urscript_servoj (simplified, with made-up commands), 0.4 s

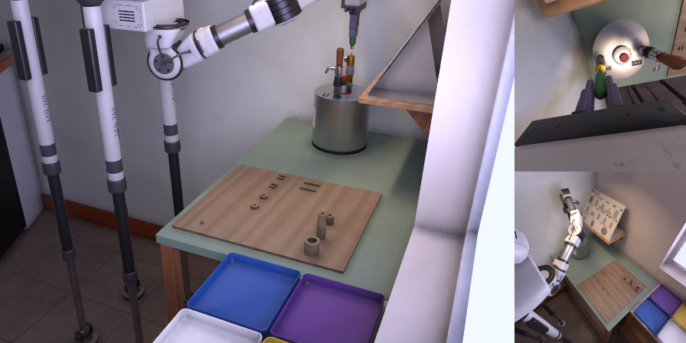R joints -17 115 -90 55 -70 104 73, 670 451 373, 0 0 -100, 2 -100 0, 21. Torso joints 667. Base. Camera 1095 -1257 741, -37 81 -46, 91 41 0
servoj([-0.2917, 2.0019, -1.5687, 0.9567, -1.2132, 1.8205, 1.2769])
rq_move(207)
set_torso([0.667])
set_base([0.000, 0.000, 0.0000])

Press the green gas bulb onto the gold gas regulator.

servoj([-0.2730, 1.9808, -1.5740, 0.9986, -1.2192, 1.7909, 1.2938])
rq_move(235)
